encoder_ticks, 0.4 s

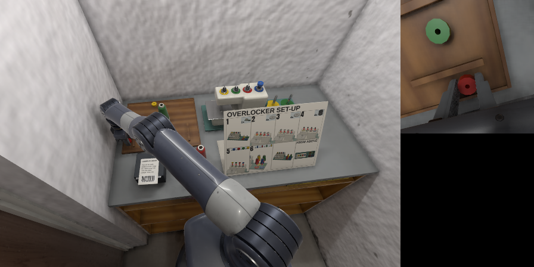R joints -39 91 17 0 72 -50, 588 423 23, 0 0 -100, -100 3 0, 26. Torso joints 591. Base. Head -7 54. Camera 14 146 817, 58 -8 -81, -13 -99 0
1607,3085,2240,2047,2867,1484,26,591,0,0,2048,1965,2662

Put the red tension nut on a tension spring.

1618,3023,2306,2047,2863,1468,0,592,0,0,2048,1966,2661
